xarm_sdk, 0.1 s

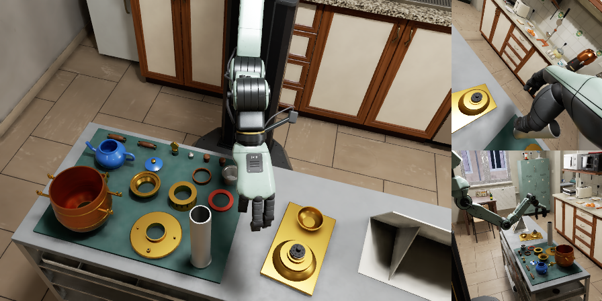R 759 231 280, 0 0 -100, 91 41 0, 74, tips 19 9 149, 31 103 150, 8 103 150, -13 48 80. Base. Camera 1274 298 1093, -61 -18 -77, -33 94 4
arm.set_servo_cartesian([758.6, 230.8, 280.4, 179.8, 0.1, 114.1])
arm.set_gripper_position(547)
arm.move_thumb(19.2, 9.3, 148.5)
arm.move_index(31.2, 102.6, 149.7)
arm.move_middle(7.8, 102.5, 149.7)
arm.move_ring(-13.4, 48.1, 79.6)
base.move(0.0, 0.0, 0.0)

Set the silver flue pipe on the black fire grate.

arm.set_servo_cartesian([768.1, 208.7, 288.3, 179.8, 0.1, 122.6])
arm.set_gripper_position(546)
arm.move_thumb(19.1, 9.5, 148.5)
arm.move_index(31.2, 102.8, 149.7)
arm.move_middle(7.8, 102.7, 149.7)
arm.move_ring(-13.4, 48.1, 78.8)
base.move(0.2, 0.0, 0.0)
